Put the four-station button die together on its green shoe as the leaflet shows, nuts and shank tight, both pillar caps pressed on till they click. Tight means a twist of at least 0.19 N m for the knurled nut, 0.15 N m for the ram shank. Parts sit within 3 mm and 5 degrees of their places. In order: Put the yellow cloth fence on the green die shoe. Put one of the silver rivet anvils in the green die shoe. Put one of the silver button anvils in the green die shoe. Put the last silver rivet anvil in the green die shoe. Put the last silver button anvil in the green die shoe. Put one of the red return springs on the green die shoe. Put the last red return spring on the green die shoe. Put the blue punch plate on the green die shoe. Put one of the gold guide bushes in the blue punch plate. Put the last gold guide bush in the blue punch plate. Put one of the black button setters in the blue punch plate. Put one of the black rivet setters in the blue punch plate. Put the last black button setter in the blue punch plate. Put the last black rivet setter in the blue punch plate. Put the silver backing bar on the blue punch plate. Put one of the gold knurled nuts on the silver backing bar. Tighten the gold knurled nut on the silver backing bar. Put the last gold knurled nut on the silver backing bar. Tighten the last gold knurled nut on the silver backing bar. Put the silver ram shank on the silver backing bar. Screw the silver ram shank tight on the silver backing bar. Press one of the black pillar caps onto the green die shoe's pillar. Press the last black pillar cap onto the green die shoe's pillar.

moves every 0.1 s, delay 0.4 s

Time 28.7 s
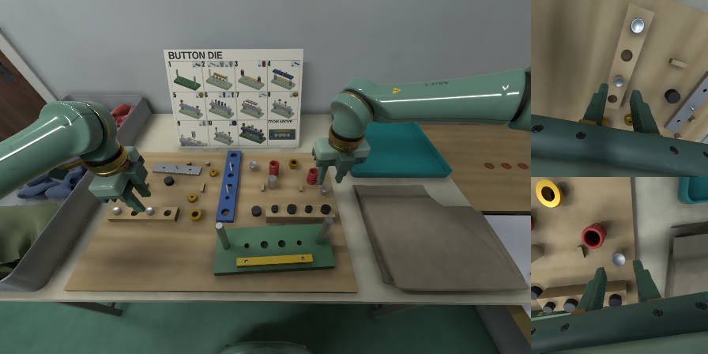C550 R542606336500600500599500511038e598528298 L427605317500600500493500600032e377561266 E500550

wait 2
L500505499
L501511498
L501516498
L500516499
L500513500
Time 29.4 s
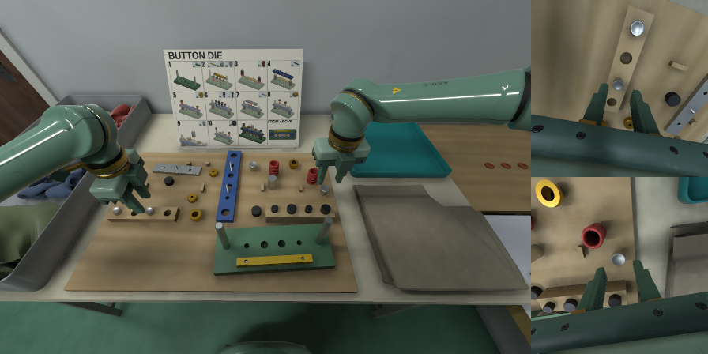C550 R542606336500600500599500511038e598528298 L426606317500600500493500600032e377562265 E500550

L501509500
L501505499
L501502499500500500468
hold
hold
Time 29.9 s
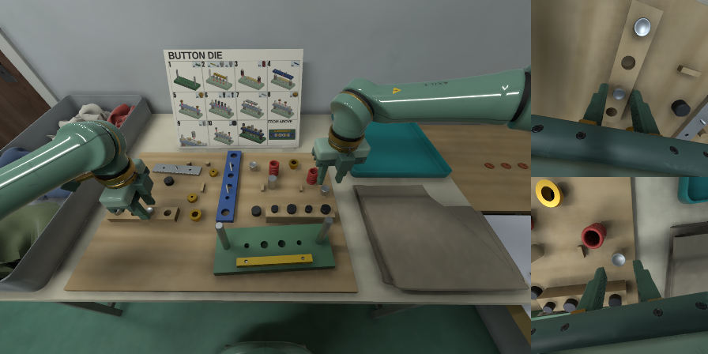C550 R541606336500600500599500511038e598528298 L427614317500600500493500600032e378566264 E500550

hold
L500498500
L500494500
L499489499
L501480499
L506471498
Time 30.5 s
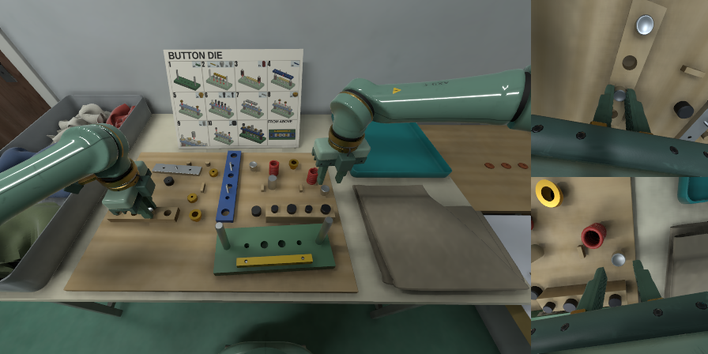C550 R542606336500600500599500511038e598528298 L427615317500600500493500600016e378566264 E500550

L516461494
L528454488
L545450482
L557449479
L562453478
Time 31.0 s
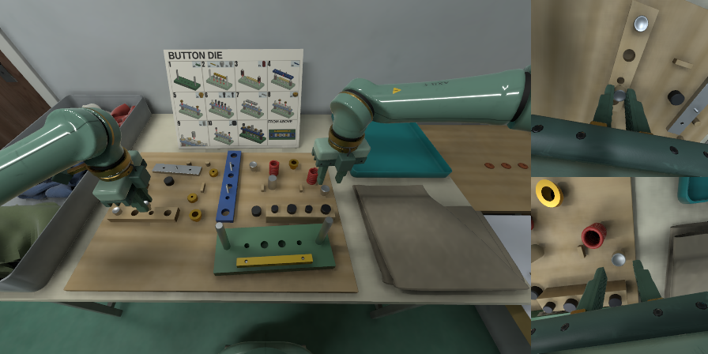C550 R542606336500600500599500511038e598528298 L429605316500600500492500600016e377562266 E500550

L564460477e541466543
L564474477e548475540
L564490478e553486536
L561509480e555501530
L556523483e551515522
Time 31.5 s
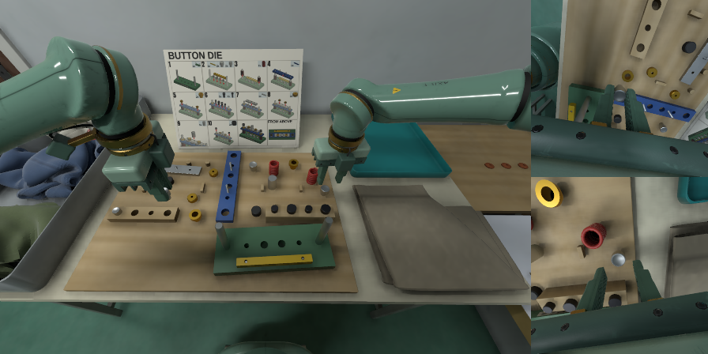C550 R541606336500600500599500511038e598528298 L454580307499600501492499600016e386546283 E500550

L541537486e538530512
L526544490e524540503
L512545494e510543496
L504541498e502539492
L500535499e498533490
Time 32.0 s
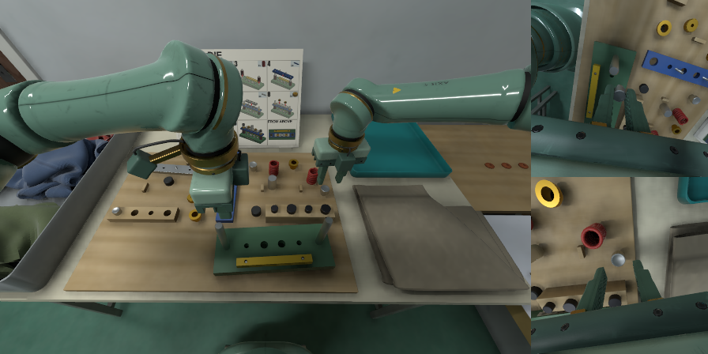C550 R541606336500600500599500511038e598528298 L485582298499600500493500600016e413541301 E500550

L499527498
L500517499
L500510499
hold
L500501500
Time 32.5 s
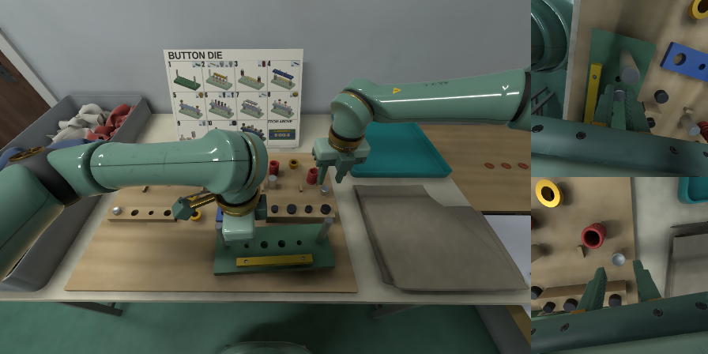C550 R542606336500600500599500511038e598528298 L490603296500600500493500600016e419560299 E500550

hold
hold
L500503499
L501505499
L501506499
L501505499
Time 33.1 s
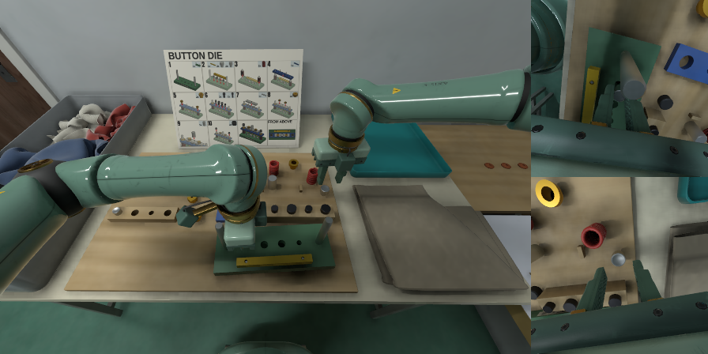C550 R541606336500600500599500511038e598528298 L490607296500600500493500600016e418564297 E500550

L500504499
L500504499
L500504499
L500504499
hold
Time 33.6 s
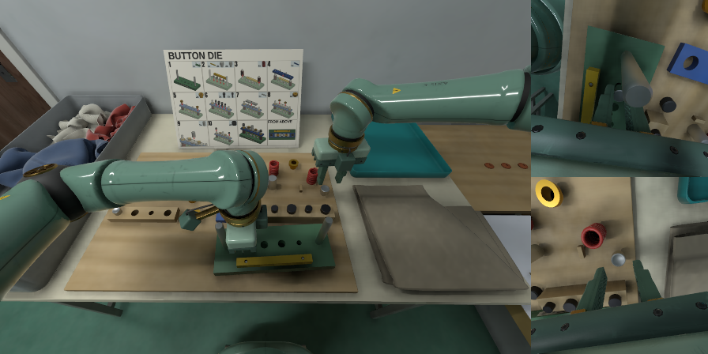C550 R541606336500600500599500511038e598528298 L490610296500600500493500600016e418566297 E500550

hold
hold
hold
hold
hold
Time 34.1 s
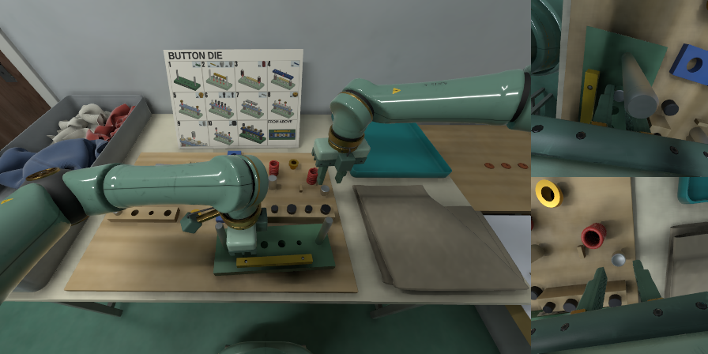C550 R541606336500600500599500511038e598528298 L490612296500600500493500600016e418568296 E500550

hold
L501501499
R499501500 L501503499
R499509499 L501504499
R499516499 L501504499
R499519499 L501503499
R499517499 L501502499500500500515
R500513499 L501500499500500500512
R500508500
R500505499
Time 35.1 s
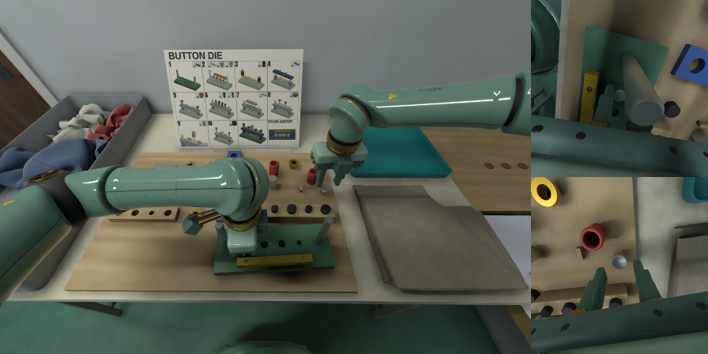C550 R541610336500600500599500511038e598530298 L490613295500600500493500600016e419569295 E500550

R499502499500500500462
L499495499
L499489499
L499480500e499487505
L499472499e500480508
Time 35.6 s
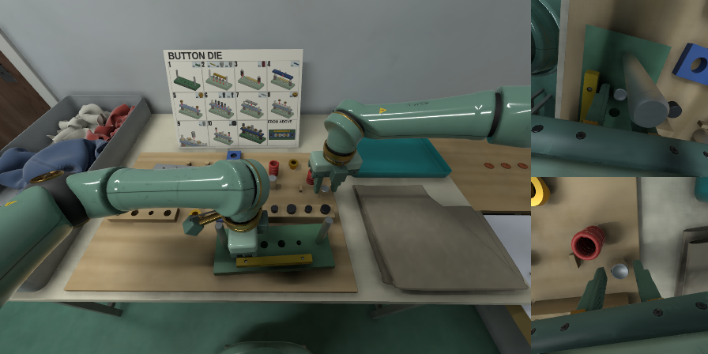C550 R541616336500600500599500511038e597533299 L490614295499600500493500600028e419569295 E500550

R500495499 L499463499
R499489498 L497457500500502500500
R493479491 L491453502500507500500
R485471481 L482454505500514500504e485467502
R473469468 L467463509499526500500e472483493
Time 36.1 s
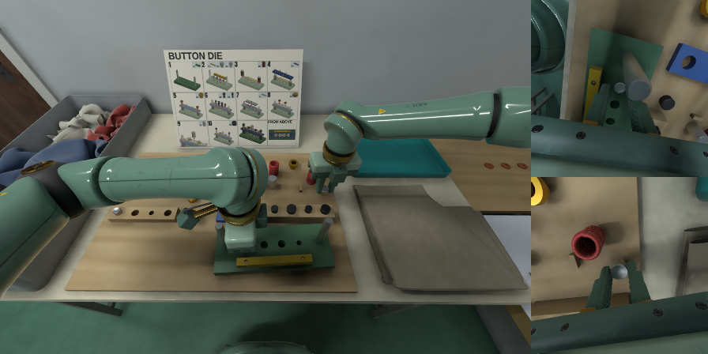C550 R541616336501600500599499511023e596534299 L490606295500600500493500600028e419564298 E500550

R464474457 L453476512499537500500e458493483
R458484449 L441489515500545500500e448498473
R457495446500499500500 L435498515500550501500e444502465
R459507449 L433504516500552501500e446505459
R463514455 L434508516500552501500e453511456
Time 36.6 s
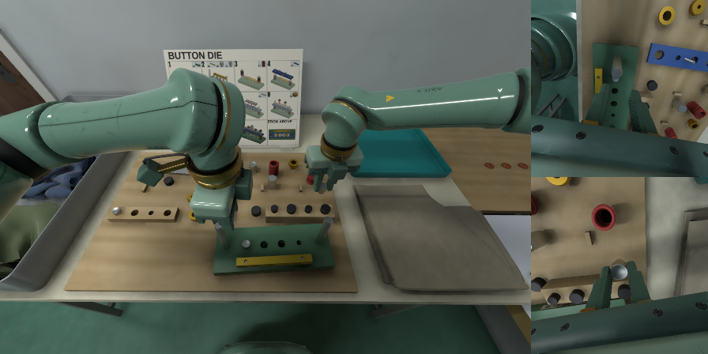C550 R535605328500600500599500511023e596527299 L482583297500600500514500599028e411546300 E500550

R473514466 L436521518501552501500
R483509479 L438534519501552501500
R493504490 L437541518500552501500
R498501497 L436540515500551501500
R500500499 L440535513501548501500
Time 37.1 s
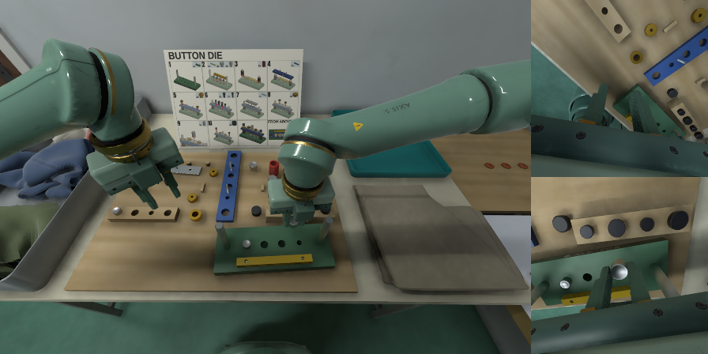C550 R514604303501600501599499511023e582527304 L449582305501600500585499552032e385549281 E500550

L446529511501542501500e496522472
L460520508501531502500e496510482
L474511505501520502500
L487505502
L495502500500503501500
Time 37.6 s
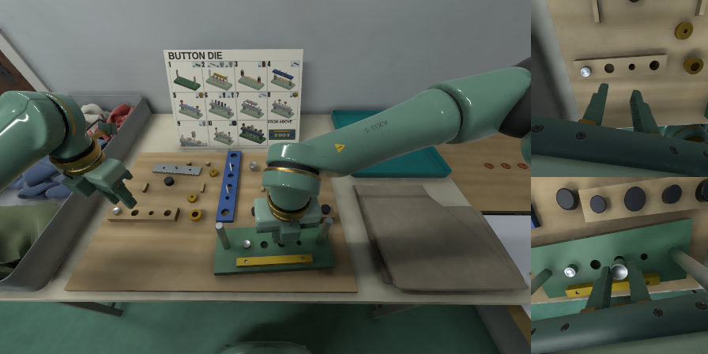C550 R510607297500600500599500512023e578529305 L418600314502600500593498464032e376568259 E500550

hold
hold
hold
hold
R499503499
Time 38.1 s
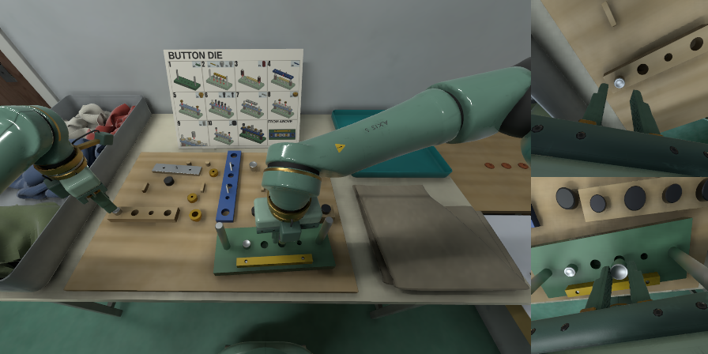C550 R510607297500600500599500512023e578529305 L405606316500600500577500436032e375571254 E500550

R499507499
R500508500
R500506500
R500504500
R500503500
R500504500
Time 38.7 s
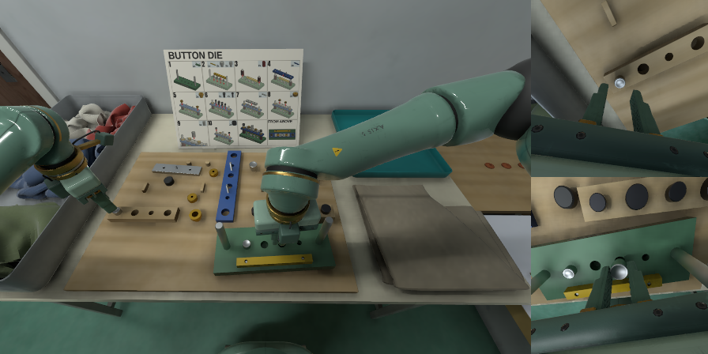C550 R509609297501600500599499512023e577530306 L405606316500600500577500436032e375571254 E500550

R500505500
hold
hold
hold
R499501501 L501506500
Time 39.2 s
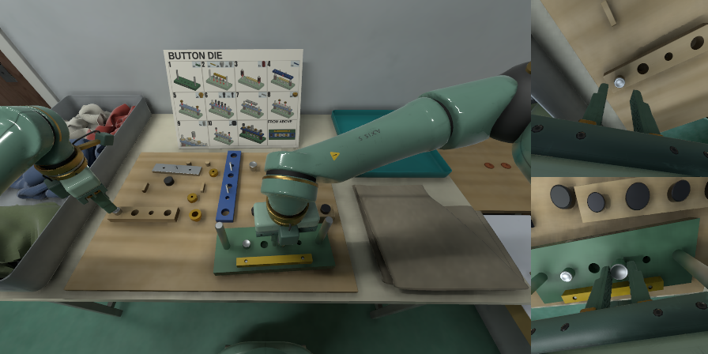C550 R509611297501600500599499512023e577531306 L405606316500600500577500436032e375572254 E500550

R499503501 L502513501
R499505501 L502516501
R499504501 L500516500
R499503501 L500513499
R499502501500500501515 L500509500
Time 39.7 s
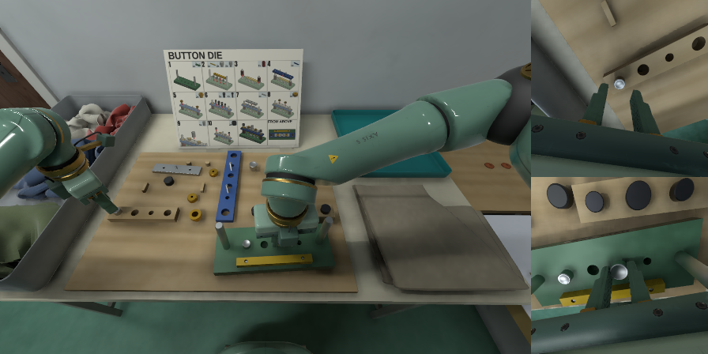C550 R509612297501600500599499512023e577532306 L405608316500600500577500436032e376572254 E500550

R499502501500500501511 L500504501
L500502501500500500468
hold
hold
hold
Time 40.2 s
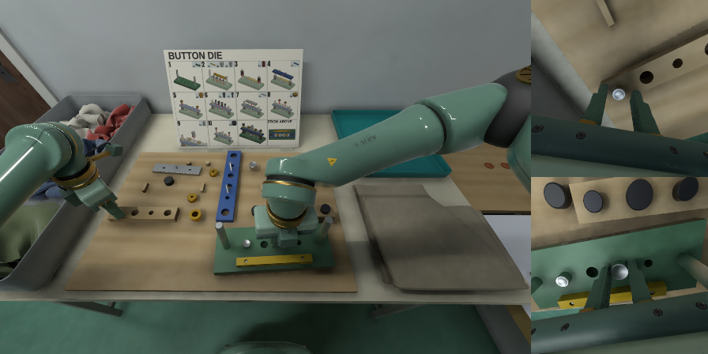C550 R509614297500600500599500512035e577533306 L406615317500600500577500436032e378577252 E500550

R501499499
R500495499
R500489499 L501498499
R501480500 L501494499
R504472504500501500510 L501488499
R512463511500503500500 L502479499
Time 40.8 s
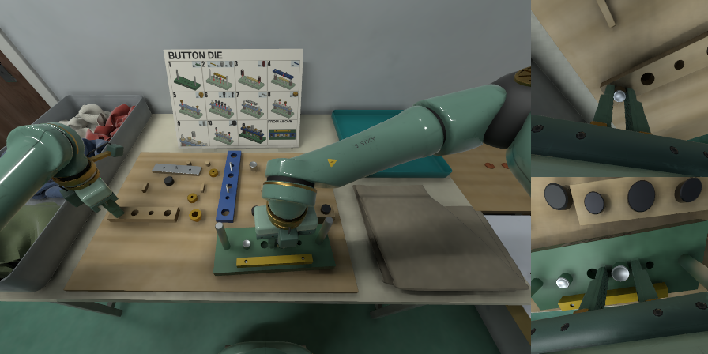C550 R509614297500600500599500512034e577534306 L406615317500600500577500436016e379578252 E500550

R520456520500505500500 L505470499
R531451531500507499500 L516463495
R538450539500509499500 L530462491500501499500
R541454546500511500500 L545470490
R541462550500512500500 L558481491500502500500
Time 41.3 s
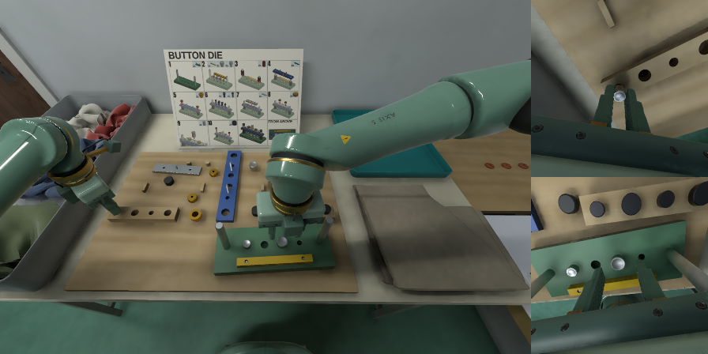C550 R512602299500600500600500510044e581526304 L406610317500600500577500436016e377574253 E500550

R543477551499512499500 L565490490500502500500
R544492550500511499500 L568496487499502499500e525492540
R541500544501510499500 L568500486499502499500e530492540
R534501536501509499500 L568501487500502499500e537497541
R523501525501506499500 L568500486500503499500e545500540
